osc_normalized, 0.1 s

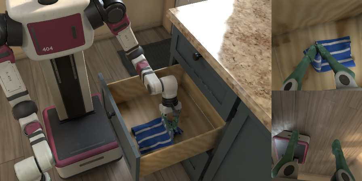R 466 -212 535, 0 0 -100, 0 -100 0, 100. L 385 364 543, 42 -2 -91, 3 -100 4, 2. Camera 913 -46 1506, -61 27 -74, 39 92 1

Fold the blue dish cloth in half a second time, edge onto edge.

[0.000, 0.000, 0.000, 0.000, 0.000, 0.000, -1.00, 0.009, -0.055, -0.028, -0.011, 0.013, -0.018, 1.00]
